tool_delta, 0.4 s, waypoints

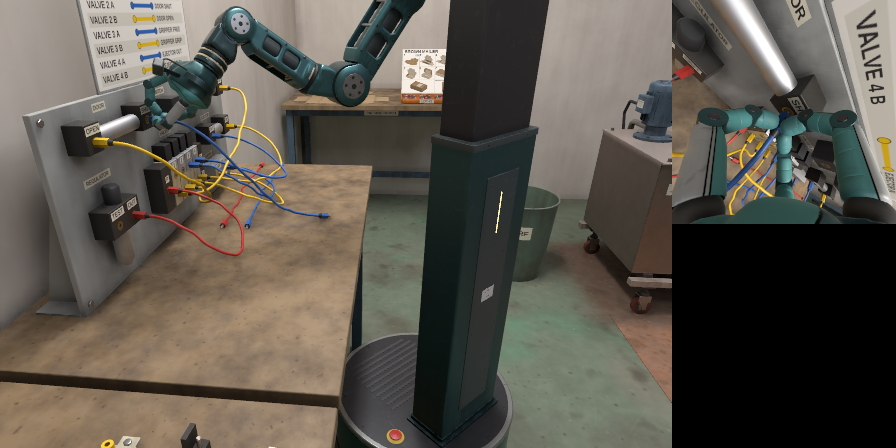R -369 188 938, -80 59 13, -16 -41 90, 8, tips 0 -16 136, 4 3 131, -14 8 136. Base. Camera 1290, -1 42 91, 100 2 0

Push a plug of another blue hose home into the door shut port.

R502501502499501500503t500498500i501501500m498501500 B500500500
